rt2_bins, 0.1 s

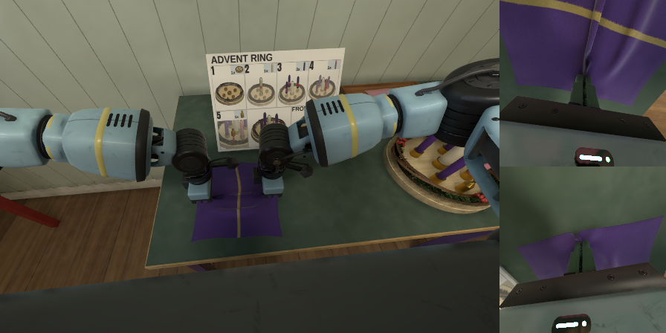R 439 -87 13, 1 0 -100, -100 2 -1, 2. L 442 89 13, 0 0 -100, -100 2 0, 3. Base. Head -6 54. Camera 180 -7 514, 58 -6 -81, -10 -99 0

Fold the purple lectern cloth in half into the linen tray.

0 128 128 128 128 128 128 255 128 128 129 128 128 128 254 128 128 128 128 128
